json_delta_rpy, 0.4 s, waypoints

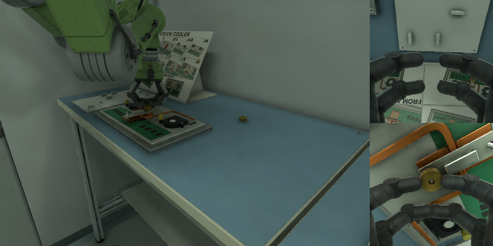R 314 50 39, -6 7 -100, -90 43 9, 18, tips 18 -17 130, 18 18 131, -18 5 128, -18 -5 129. L 463 317 105, 0 0 -100, -2 100 0, 15, tips 18 15 130, 18 -16 131, -18 -15 130, -18 15 130. Base. Camera -62 -585 283, 59 70 -39, 76 -65 -1

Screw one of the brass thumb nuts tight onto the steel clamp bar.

{"right": {"position": {"x": 7.8, "y": -14.6, "z": -3.3}, "rotation": {"roll": -4.9, "pitch": -2.6, "yaw": -55.2}, "grip": 0.03, "thumb": {"thumb_x": 0.6, "thumb_y": 15.5, "thumb_z": -9.5}, "index": {"index_x": 0.0, "index_y": -24.3, "index_z": -16.0}, "middle": {"middle_x": 0.0, "middle_y": -19.9, "middle_z": -14.9}, "ring": {"ring_x": 0.0, "ring_y": 20.1, "ring_z": -15.1}}, "left": {"position": {"x": -0.2, "y": 0.0, "z": 0.2}, "thumb": {"thumb_x": 0.0, "thumb_y": -0.1, "thumb_z": 0.0}, "index": {"index_x": 0.0, "index_y": -0.3, "index_z": 0.0}, "middle": {"middle_x": 0.0, "middle_y": -0.5, "middle_z": 0.0}, "ring": {"ring_x": 0.0, "ring_y": -0.2, "ring_z": -0.1}}, "base": {"forward": 0.2, "left": -0.1, "turn_left": 0.0}}
